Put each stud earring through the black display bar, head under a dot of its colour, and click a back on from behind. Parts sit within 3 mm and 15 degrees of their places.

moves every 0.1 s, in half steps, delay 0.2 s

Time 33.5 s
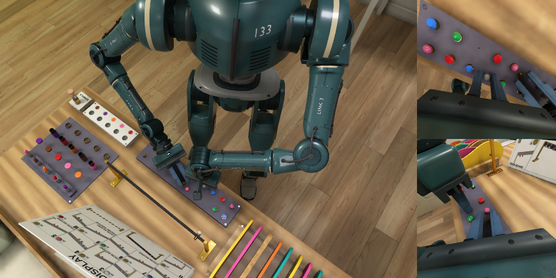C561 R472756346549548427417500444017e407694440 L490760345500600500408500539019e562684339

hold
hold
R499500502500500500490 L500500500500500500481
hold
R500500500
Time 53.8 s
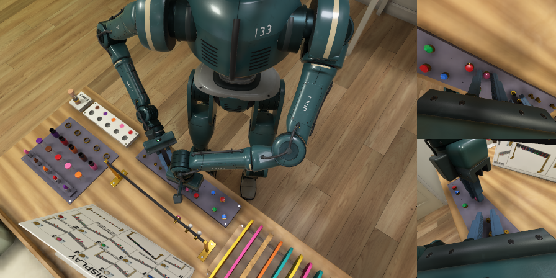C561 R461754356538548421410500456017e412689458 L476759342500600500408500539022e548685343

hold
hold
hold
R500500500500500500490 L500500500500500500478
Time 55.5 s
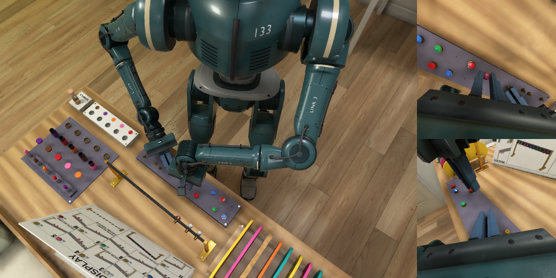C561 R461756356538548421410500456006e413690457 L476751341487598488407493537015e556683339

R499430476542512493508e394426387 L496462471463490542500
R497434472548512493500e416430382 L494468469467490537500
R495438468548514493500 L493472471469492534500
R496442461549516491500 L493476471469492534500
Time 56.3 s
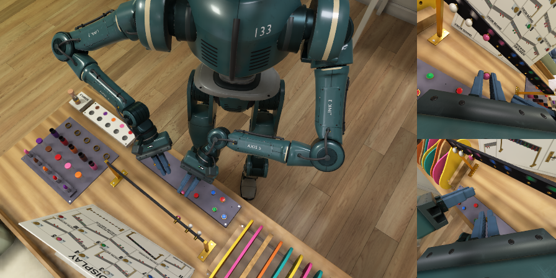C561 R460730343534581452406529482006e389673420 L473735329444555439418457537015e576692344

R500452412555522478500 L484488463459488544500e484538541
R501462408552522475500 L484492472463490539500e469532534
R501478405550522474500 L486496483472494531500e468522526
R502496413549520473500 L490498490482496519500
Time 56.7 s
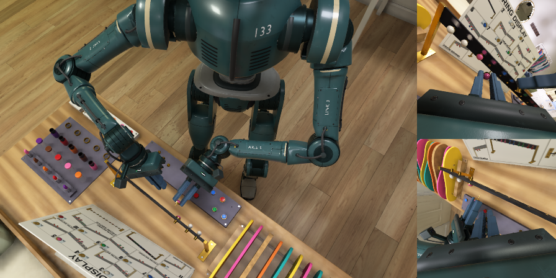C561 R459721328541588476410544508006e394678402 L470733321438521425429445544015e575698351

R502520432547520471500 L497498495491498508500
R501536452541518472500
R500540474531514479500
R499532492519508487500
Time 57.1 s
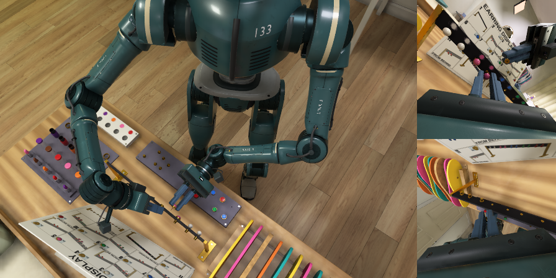C561 R460720309560580503427554542006e410682378 L468732318438500421436442550015e570701355

R498518499
R497506500501502498500
hold
hold
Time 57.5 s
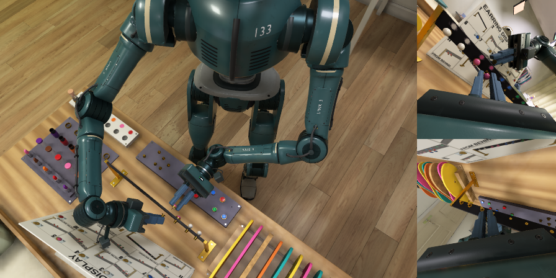C561 R460725306568573509434555551006e413683376 L468732318438500421436442550015e570701354

R500500500
hold
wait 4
R500512500 L497498497
R500522500 L495498493
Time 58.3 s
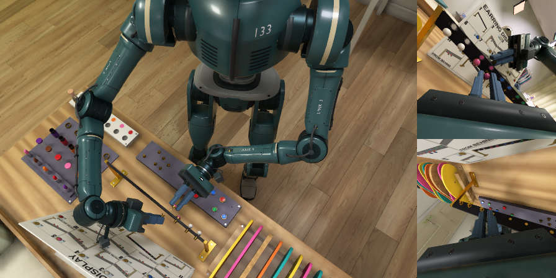C561 R460725306568573509434555552006e413683376 L468732318438500421436442550015e570701354

R502528501 L494500492
R502524501 L494500492
R502518504 L494500492
R502510504 L494500492
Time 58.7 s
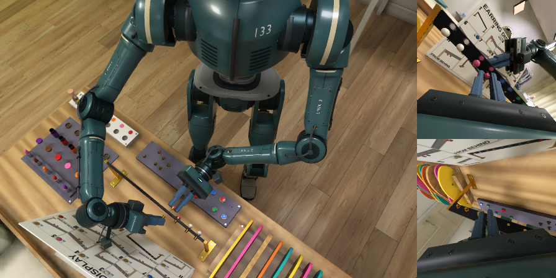C561 R460731307568573509434555552006e414685376 L467732317438500421436442550015e569701354

R503506503 L493500489
R503502503 L493500489
R505500507 L494500492
R505500507 L497500495
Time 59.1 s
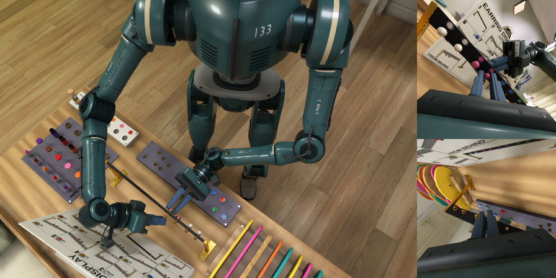C561 R460732307568573509434555552006e414685377 L465732315438500421436442550015e568701354

R502500504 L498500496
hold
hold
hold
R502500501
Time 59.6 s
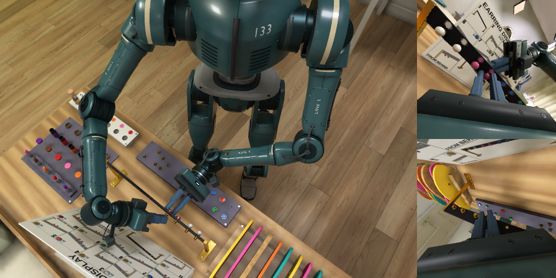C561 R461732308568573508434555552006e414686378 L465732315438500421436442550015e567701354

R505500504 L498500496
R505500507
R503500505
R503500505501500498507
hold
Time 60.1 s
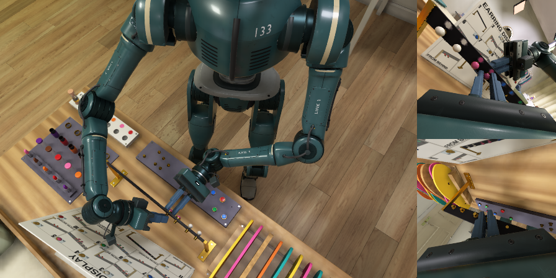C561 R462732309567574508434555552006e413686379 L465732315438500421436442550015e567701354

hold
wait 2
R505500504501498498514 L498500496501500498514
R505500504500498500511 L498500496501500498506
hold
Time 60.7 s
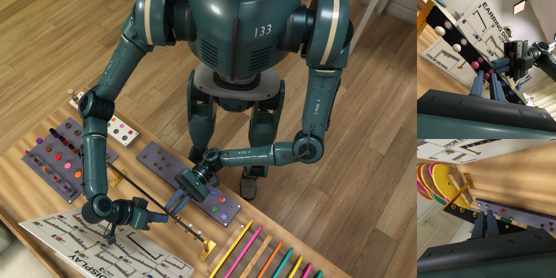C561 R462732309568573508435555552006e413686379 L465732315438500421436442550015e567701354

hold
R493498496 L505500507
R485492490 L518500522
R479466493493498505500 L532502537508500494500
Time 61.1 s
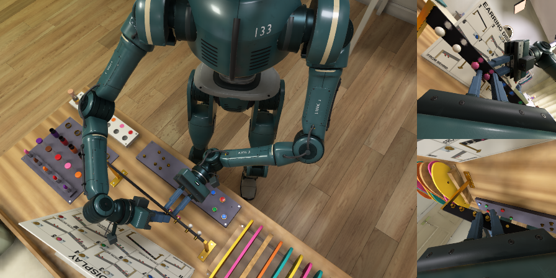C561 R462732310567573508434555551017e413686379 L465732314438501421436442550021e567701354

R482432506479496513500 L539506540522500482500
R486422530466496519500 L542508540534502471500e553488486
R496440561461494522500 L542512537538504467500e546478478
R502460582458494523500 L543516536542504465500e536474475
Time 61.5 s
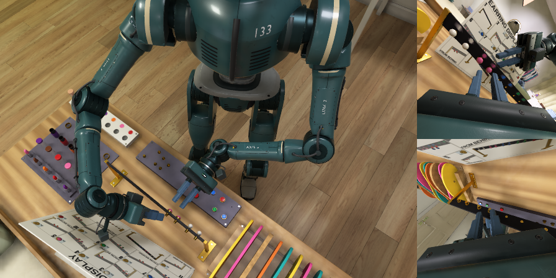C561 R458722310562578501430555545017e409683381 L472733322439515422431443543021e575701354

R511486600454492524500 L547522534547502461500e527468470
R518510611451492527500 L552526535551504457500
R520528607453492526500 L551530532548504457500
R521538597457492524500 L548530529546504460500
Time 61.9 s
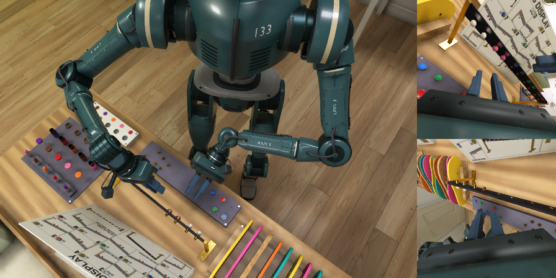C561 R460717331544586473416550521017e392677407 L483737330449559438415454527021e584694347

R519544583459492521500 L542532524543502463500
R518546569462494521500 L535532521539502465500
R514548561465494520500 L532532518537502468500
R512554554463496519500 L527534514537502468500
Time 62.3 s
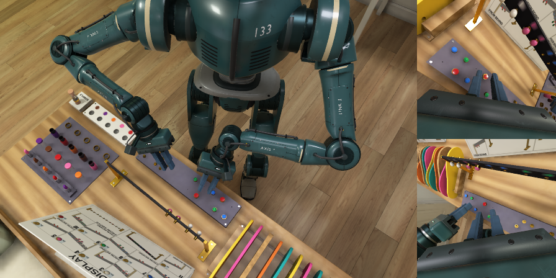C561 R464726350532581450407538503017e389673425 L492744336468587462405473517021e583688342

R510560547462496521500 L521534509537502468500
R511564543462494521500e545544581 L516530508537502468500
R509562533461494522500e562550595 L512526507532502474500
R508558525458496525500e583550610 L505522504524500481500
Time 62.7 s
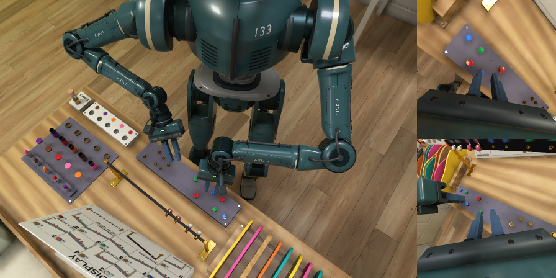C561 R466737359524571434403525492017e393677435 L497750338487598484402489514021e579686340

R505552519460496524500e594542606 L502516501516500487500
R503546513469496519500e583530579
R501536508480496515500e557520544 L502502501
Re526510519 L500500500500500500500
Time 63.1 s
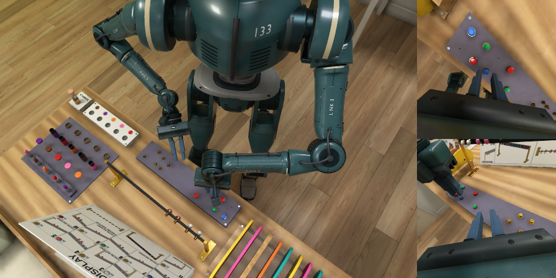C561 R468751365516552416401504484017e413689460 L498754339500600500401500514021e572686339

R500504500
hold
hold
hold
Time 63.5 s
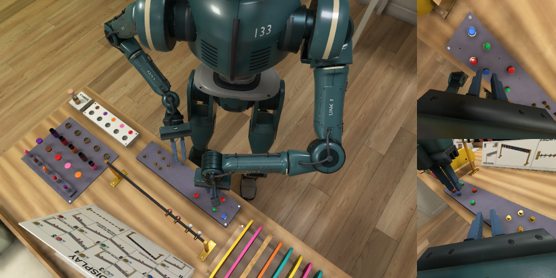C561 R468753366515549414401500483017e417690462 L498754339500600500401500514021e572686339

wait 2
R480500496 L500510500
R459500493 L500518500
R450502492 L500522500
R454504493 L500520500
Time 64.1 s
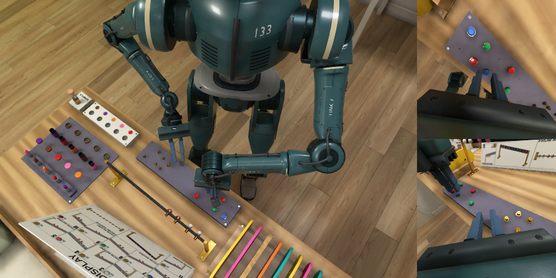C561 R466753365515549414401500483017e416689462 L498755339500600500401500514021e572686339

R468510495 L502518501
R481514498 L500512500
R491514498 L500508500
R497512497
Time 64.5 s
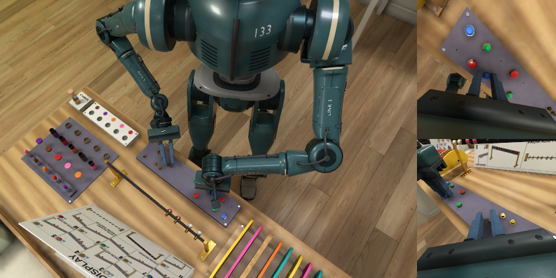C561 R457754364515549414402500483017e411686461 L498759339500600500401500514021e572688341

R500510500 L500502500
R502506501
hold
hold
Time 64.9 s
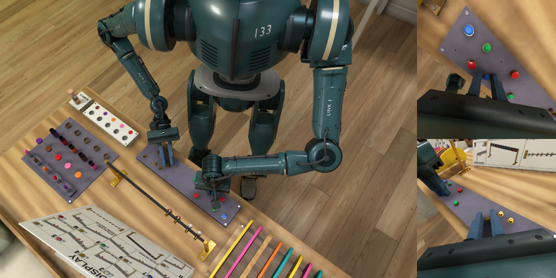C561 R457756363515549414401500483017e412687461 L498760339500600500401500514021e571688341

R500500500498500499490 L500500500500500500479
hold
R500500500500500500500
hold
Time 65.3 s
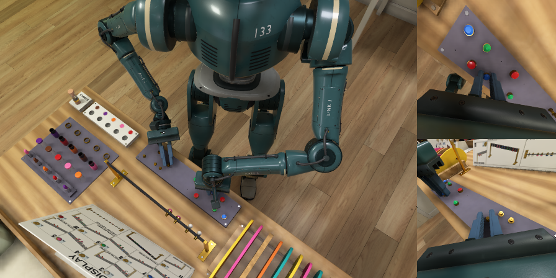C561 R457757364515548414401501483006e413687461 L498760339500600500401500514015e571688341

R500498500500500500497 L500496500
R500490500 L500482500
R498476499503500500500 L500466500499500502500
R498460493511502496507e453470472 L493458499488500508500
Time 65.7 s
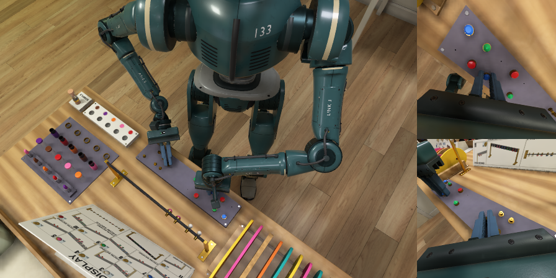C561 R457756364515548414401500483006e413687461 L498759339500600500401500514015e571688341

R496448489520504491500e431458448 L486458499477502515500
R497444485527506486500e427454432 L480460496471502520500
R498444477534508484500 L469462493465502523500
R496444471537508484500 L462462492463502526500
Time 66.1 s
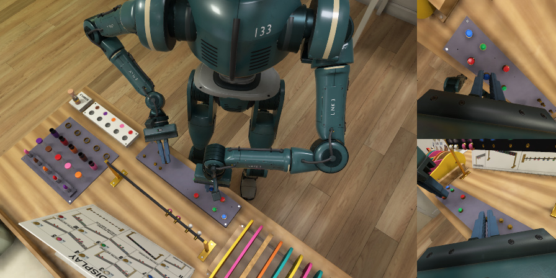C561 R456747362516556419401507485006e404681456 L496751339492599489401494515015e574686339

R494446466538508482500 L458464491463502526500
R493448461539508481500 L456470490460502527500
R496452455539508481500 L454472490460502527500
R495454449539508481500 L451474488459502528500
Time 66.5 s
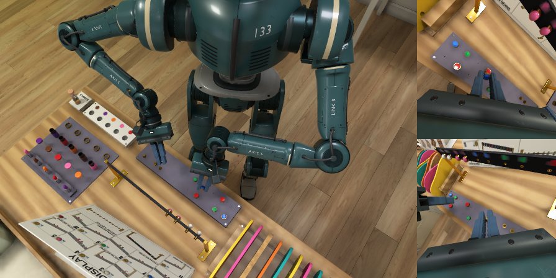C561 R455735355519573434402521495006e391672439 L488743337474589463404480520015e576686339

R493456442541510482500 L447474485457504530500
R492458437542510480500 L447476482456504531500
R494460425548510477500 L440476479452502533500
R493462414552512475500 L434476474447502536500
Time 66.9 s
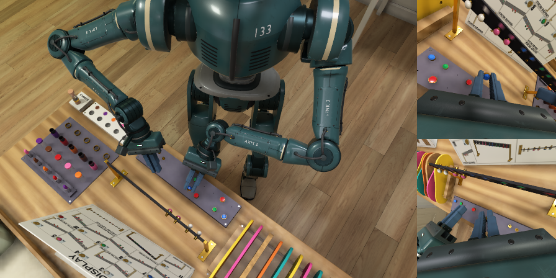C561 R453724341527587459407535513006e388671420 L476737334454563437411466532015e571691343

R495472405553512474500 L438480472443504538500
R495486405553512474500 L449486471443504538500
R496506419554512475500 L462492477453504531500
R496528439553512476500 L474496481468504523500
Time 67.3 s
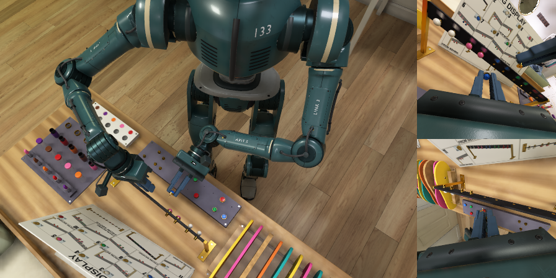C561 R451718325541590487416543532006e394678402 L464733329442525423421460546015e565695348

R496538463544510482500 L487498487481502513500
R499538486529508487500
R498526499515506494500
L500500500
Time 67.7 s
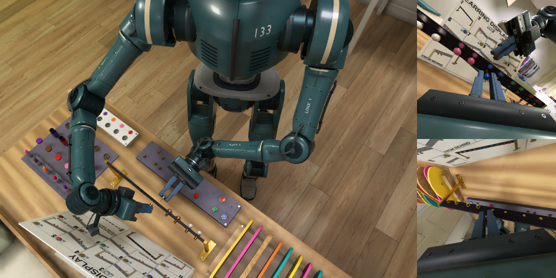C561 R451723313556581514426542553006e407681381 L459732325438500421428459557015e559698352

R498502499
hold
hold
hold
hold
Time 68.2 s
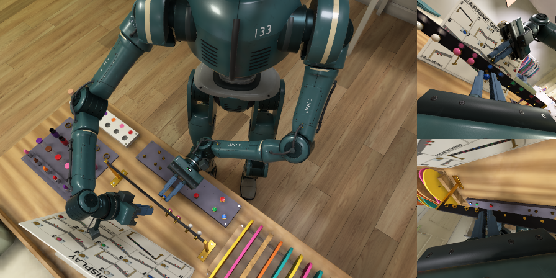C561 R451725313558580516428541556006e409682379 L459732325438500421428459556015e558698352

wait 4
R500512503 L498498496e495492493
R502524504 L496496492501500498500
R503530503 L495498491
R502526501 L495500493
R502518501 L494500492
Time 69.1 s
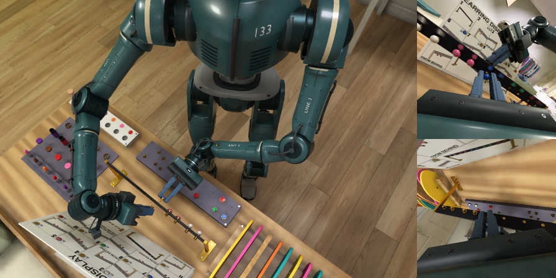C561 R451729314558580516428541556006e410683379 L459732324438500421428460556015e558697351

R502512504 L492498491
R502506504 L492500491
R503502505 L493500489
R503500505 L494500492
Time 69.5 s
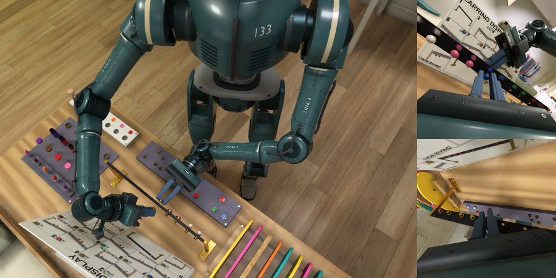C561 R452732314558580516428541556006e411684380 L457732322438501421428459556015e556697351

R505500507 L495500493
hold
hold
hold
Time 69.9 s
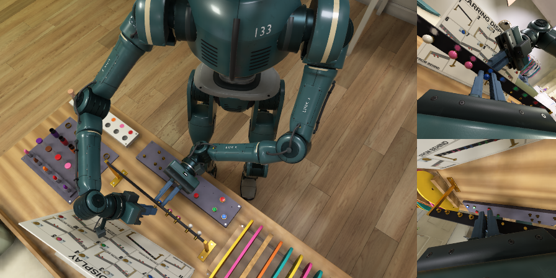C561 R452732315558580516428541556006e410685381 L456732321438500421428459556015e555696351

R502500501
R505500504
R505500507 L498500496
R503500505
hold
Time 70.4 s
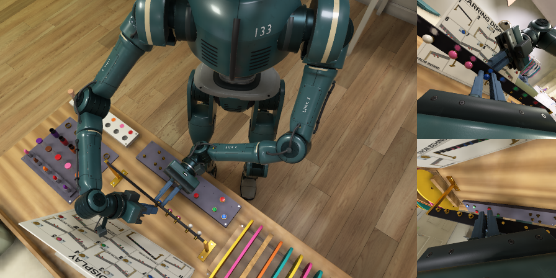C561 R453732316558580516428541556006e410685382 L456732321438500421428459556015e555696351

hold
hold
R503500503501500498515 L498500496500500500514
R503500503501500498511 L498500496500500500506
hold
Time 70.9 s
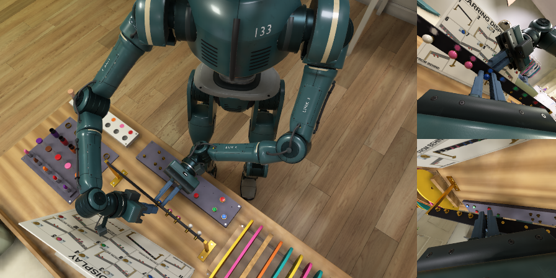C561 R453732317558580516428541556011e410685382 L456732321438500421428459556015e555696351

hold
R495496496 L506500505
R486490491 L518500522
R482468493492496504500 L534502534508498496500
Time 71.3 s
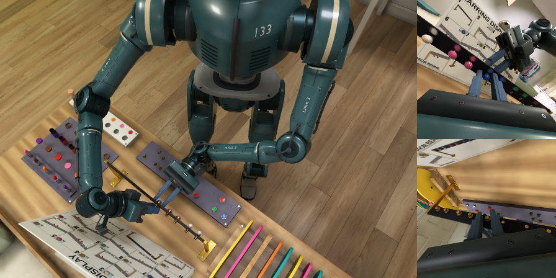C561 R453732317558580516428541556017e410685382 L456732321438500421428459556021e555696351

R484436500477492509500e462472521 L548506529523494488500
R488424521462490515500 L557510519535492482500
R497436554455488517500 L563512505542492480500
R506460580452486517500 L565516497546492476500e556478473
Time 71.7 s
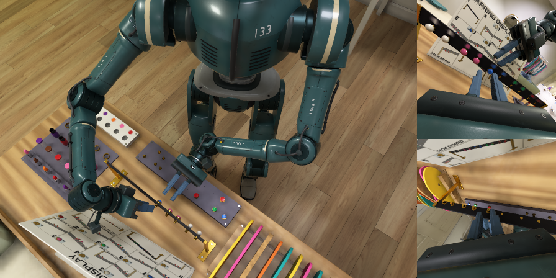C561 R450721317552585505423544546017e403680387 L466733327442517420423457547021e565697350

R515490595448484519500 L569518492550490474500e551470470
R520518602447482521500 L571520489550490474500
R524538600447482521500 L572524485550490474500
R526548591449484518500 L568526484550490474500
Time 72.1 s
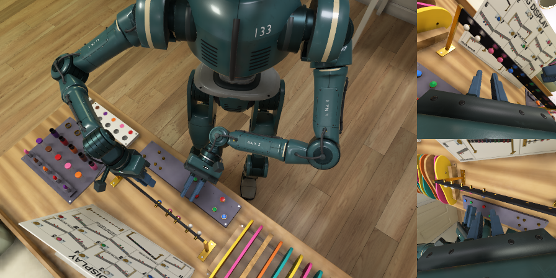C561 R452718336538589477412543520017e390673411 L481736326454554430412460527021e577692344

R523550573454486514500 L557524485545490477500
R518548556460488514500 L547522487539492481500
R516550547463488514500 L546522488535492482500
R514554540463488514500 L544524487535492482500
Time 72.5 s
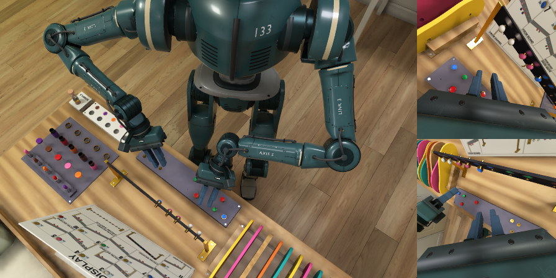C561 R457728352531582451406534497017e386665428 L493741322469581449405469509021e584686340

R511560537462490515500 L543528486537492481500
R510560532459490515500e542552578 L540530486538492479500
R509558523456488516500e565562603 L535530490541492479500
R506554518455488517500e596568626 L526530493542492480500
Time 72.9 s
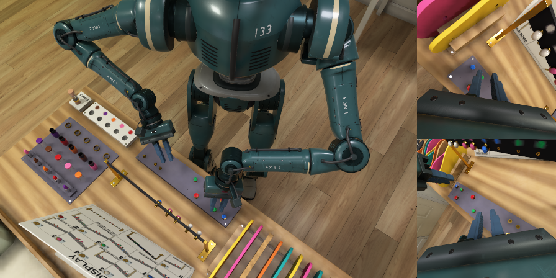C561 R459739360528571435404523483017e389669437 L502746320482593468402481498021e585682338

R503548515460490517500e616562624 L518528494538492482500
R501540511469492516500e625552603 L510524498528494484500
R499528507483494512500e599534569 L506516499518496491500
R499514504e550514531
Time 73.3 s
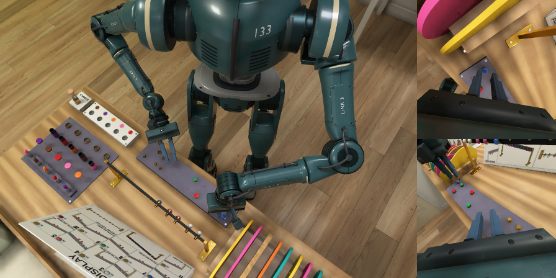C561 R461751364527550418405503470017e415685465 L507753318499600497401498488021e579681336

Re512504505
R500500497e498500499
Re498500499
Re498500499
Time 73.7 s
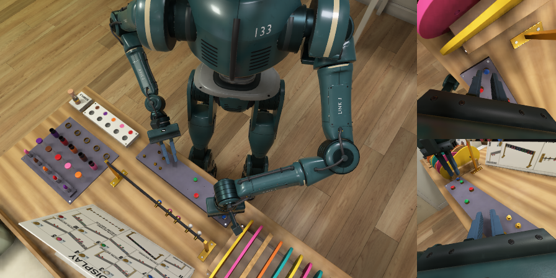C561 R461753364527549417405500469017e421687469 L507754318500600500401500488021e578681336

R500500500
R501500498
R503500497 L503500497 B499499500
R504500495 L504500495 B498498500
R505500494 L506498492 B497496500
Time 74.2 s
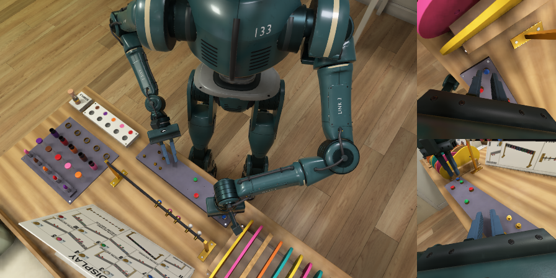C561 R461753364527549417405500469017e421687469 L507754318500600500401500488021e578681336

R506500492 L508498491 B496495500
R509500489 L509500489 B496494500
R512500489 L510500488 B495494500
R513500487 L511500486 B494493500
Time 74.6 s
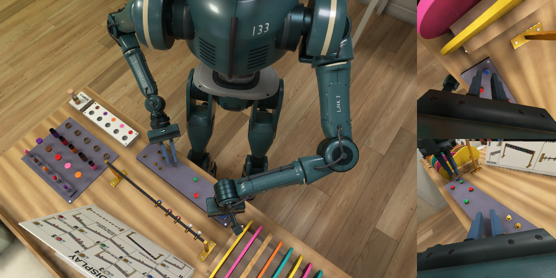C561 R461753364527549417405500469017e419688469 L507754318500600500401500487021e578681337

R514498483 L513500485 B493492501
R515498481 L515500481 B492491501
R515500481 L517500480 B492490500
R518500481 L517500480 B491489500
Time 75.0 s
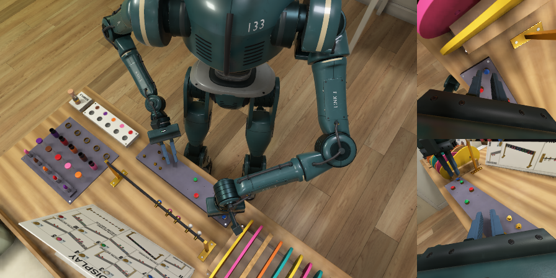C561 R461753364527549417405500469017e412691467 L507754318500600500401500487021e576680341

R519500480 L518500478 B491488500
R519500477 L519500477 B490488501
R521500478 L522500477 B490488501
R522500477 L523500475 B490488500
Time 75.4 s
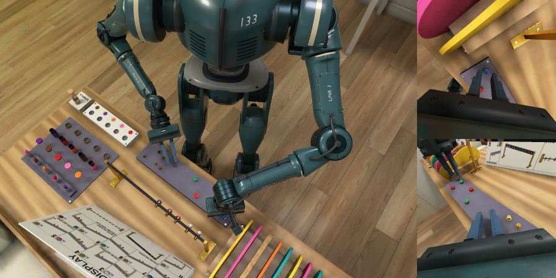C561 R461753364527549417405500469017e407694466 L507754318500600500401500487021e574679346

R522500477 L520500475500502500500 B490487500
R520500475 L520500475 B489487500
R520500475 L522500474 B489487501
R523500475 L522498474 B489487501
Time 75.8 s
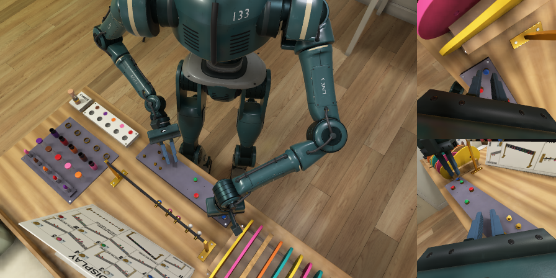C561 R461753364527549417405500469017e403698465 L507754318500600500401500488021e571678351

R523500475 L522500474 B489487500
R520500475 L520500475 B489487500
R521500478 L521500478 B490487500
R521498478 L521500478 B490487501
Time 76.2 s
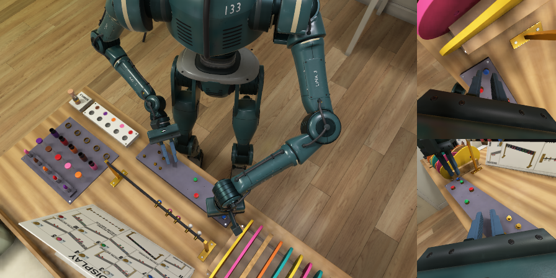C561 R461753364527549417405500469017e400702464 L507754318500600500401500488021e568677356

R519500477 L519500477 B491488501
R519500480 L518500478 B491489500
R518500481 L517500480 B492490500
R515500481 L517500480 B492490500
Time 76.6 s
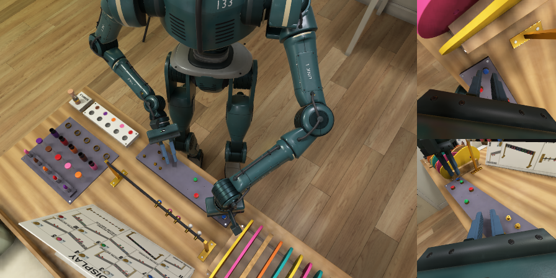C561 R461753364527549417405500469017e398704464 L507754318500600500401500488021e565676360

R516500484 L515500481 B492491500
R513500485 L513500485 B493492500
R511500486 L511500486 B494493501
R510500488 L510500488 B495494501
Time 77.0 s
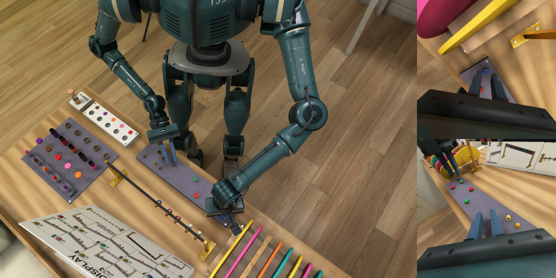C561 R460753364527549417405500469017e397707464 L507754318500600500401500488021e561676364

R510500490 L509500489 B496495500
R508500494 L506500492 B497496500
R505500494 L505500494 B498497500
B498498500
